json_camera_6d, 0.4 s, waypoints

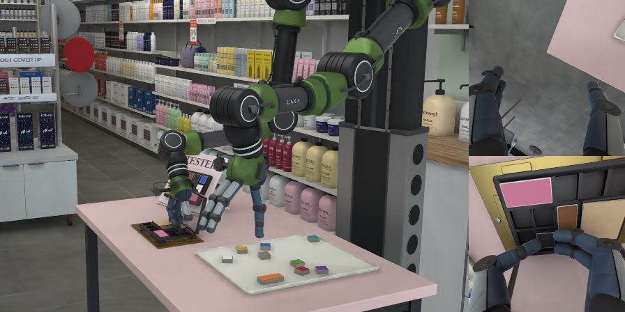R -154 205 1850, -1 98 20, -44 -18 88, 17, tips 0 -17 129, 12 17 131, -12 17 131. L 1 138 1250, -22 97 -3, 68 17 72, 126, tips 0 75 145, 12 -74 147, -12 -74 147. Base. Camera 1439, 1 -98 -19
{"right": {"position": [-0.154, 0.205, 1.850], "rotation": [-0.899, 0.076, -0.431, -0.438, -0.181, 0.881], "gripper": 0.017, "thumb": [0.000, -0.017, 0.129], "index": [0.012, 0.017, 0.131], "middle": [-0.012, 0.017, 0.131]}, "left": {"position": [0.001, 0.138, 1.250], "rotation": [-0.703, -0.141, 0.698, 0.676, 0.173, 0.716], "gripper": 0.126, "thumb": [0.000, 0.075, 0.145], "index": [0.012, -0.074, 0.147], "middle": [-0.012, -0.074, 0.147]}, "base": [0.000, 0.000, 0.000]}

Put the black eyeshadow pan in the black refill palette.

{"right": {"position": [-0.154, 0.205, 1.850], "rotation": [-0.899, 0.076, -0.431, -0.438, -0.181, 0.881], "gripper": 0.022, "thumb": [0.000, -0.020, 0.129], "index": [0.012, 0.021, 0.131], "middle": [-0.012, 0.021, 0.131]}, "left": {"position": [0.001, 0.138, 1.250], "rotation": [-0.703, -0.141, 0.698, 0.676, 0.173, 0.716], "gripper": 0.126, "thumb": [0.000, 0.075, 0.145], "index": [0.012, -0.074, 0.147], "middle": [-0.012, -0.074, 0.147]}, "base": [0.000, 0.000, 0.000]}
